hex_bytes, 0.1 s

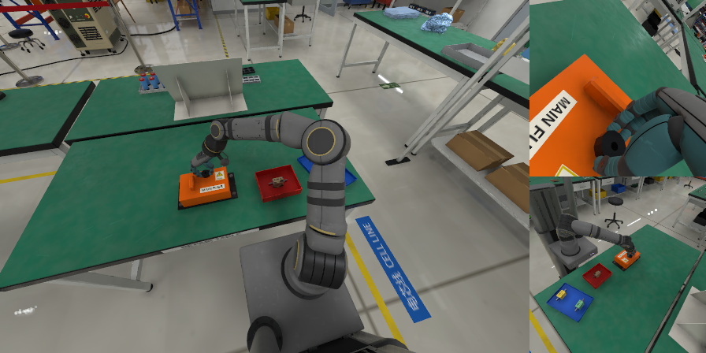R -228 545 403, 0 100 1, -99 1 -15, 25, tips 12 20 104, 18 57 105, 3 58 104. Base. Head -14 54. Camera 623, 0 81 58, 100 0 0

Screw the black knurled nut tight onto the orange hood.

800800800810807A22E2480481E7EE7FE7F07FB8047F47FB800800800800800
